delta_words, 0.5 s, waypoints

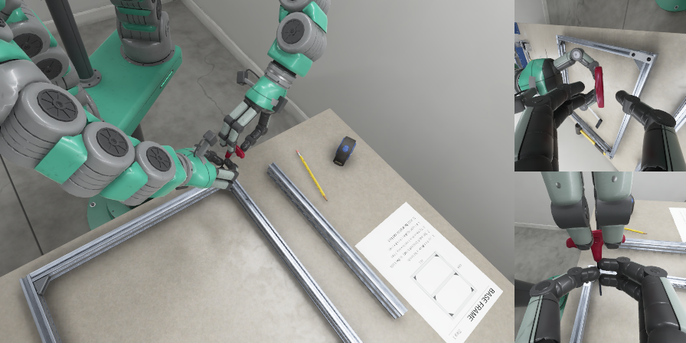R -3 623 425, 53 64 55, 73 0 -69, 0, tips 0 -9 129, 12 6 131, -12 5 130. L 22 578 447, -44 75 -50, 58 66 48, 44, tips 0 31 145, 12 -30 146, -12 -30 146. Camera 786, 9 83 55, 99 -11 0

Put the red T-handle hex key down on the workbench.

R right 0t500504498i500493495m500495497 L right 19 up 31 away 21 tipaway 1 open 1t500501500i500500500m500500500
